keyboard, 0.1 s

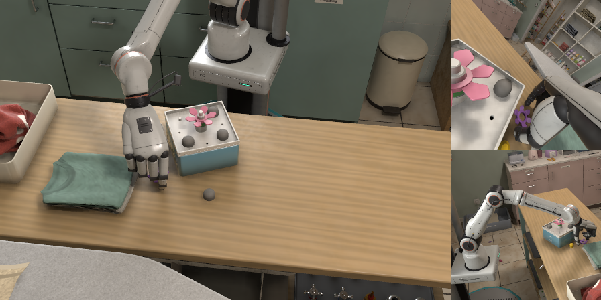R -166 1066 953, 0 100 0, 28 0 -96, 37, tips 22 27 177, 21 108 178, 9 62 105, -14 57 94, -30 56 84. Camera 1087, 1 72 70, 100 -1 0

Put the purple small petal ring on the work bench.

> r10 z10 thumb 0 -4 0 index 0 5 -1
